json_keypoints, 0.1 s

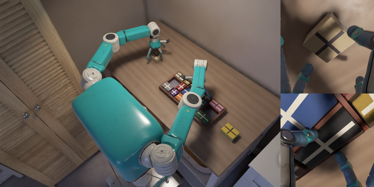R 563 8 50, -1 0 -100, 100 0 -1, 38, tips 0 -26 122, 96 0 109, 0 26 123, -96 0 109. L 575 410 69, 1 0 -100, 0 -100 0, 71, tips 0 44 123, 80 0 120, 0 -41 123, -80 0 120. Base. Camera -121 -517 1261, 27 50 -82, 77 -62 -13
{"right": {"points": [563.9, 7.6, 170.2, 534.3, 8.0, 50.3, 592.3, 7.8, 50.0], "thumb": [0.0, -25.7, 122.4], "index": [95.7, 0.0, 108.7], "middle": [0.0, 25.6, 123.3], "ring": [-96.0, 0.0, 108.7]}, "left": {"points": [574.2, 410.0, 189.0, 575.0, 364.5, 68.9, 575.1, 455.6, 69.0], "thumb": [0.0, 43.7, 122.9], "index": [80.3, 0.0, 120.1], "middle": [0.0, -40.8, 122.9], "ring": [-80.3, 0.0, 120.2]}, "base": [0.0, 0.0, 0.000]}

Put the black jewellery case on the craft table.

{"right": {"points": [563.8, 7.1, 165.4, 534.4, 7.4, 45.5, 592.8, 7.1, 45.4], "thumb": [0.0, -25.5, 123.2], "index": [96.0, 0.0, 108.5], "middle": [0.0, 26.0, 123.4], "ring": [-96.1, 0.0, 108.6]}, "left": {"points": [575.2, 410.1, 201.9, 575.8, 360.8, 81.9, 575.9, 459.3, 81.9], "thumb": [0.0, 46.0, 122.9], "index": [91.4, 0.0, 112.6], "middle": [0.0, -46.0, 122.8], "ring": [-91.4, 0.0, 112.6]}}
